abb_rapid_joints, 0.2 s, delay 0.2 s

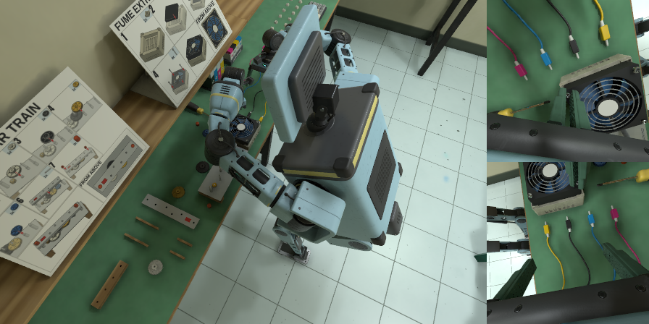R joints 108 71 -62 116 112 -82 -44, 451 -264 904, 1 50 -86, 100 0 1, 110. L joints 133 -7 -91 71 99 -90 -48, 499 -114 879, 0 0 -100, -81 59 0, 8. Torso joints 297. Base. Camera 119 595 1892, 21 -43 -88, -90 -43 0
T_ROB_R: MoveAbsJ [108.3,70.5,-61.9,116.4,112.0,-82.1,-44.1], vmax, fine, tool0;
T_ROB_R: g_MoveTo 110.0;
T_ROB_L: MoveAbsJ [132.6,-7.2,-91.3,70.6,98.8,-90.4,-48.3], vmax, fine, tool0;
T_ROB_L: g_MoveTo 8.2;
Set_torso [297.1];
Set_base [0.0,0.0,0.0];

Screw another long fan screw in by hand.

T_ROB_R: MoveAbsJ [109.1,70.5,-61.4,116.4,112.5,-82.8,-43.7], vmax, fine, tool0;
T_ROB_L: MoveAbsJ [132.9,-7.1,-90.3,71.1,98.3,-91.3,-96.7], vmax, fine, tool0;
T_ROB_L: g_MoveTo 6.0;
Set_torso [291.0];
Set_base [0.0,-0.1,0.0];
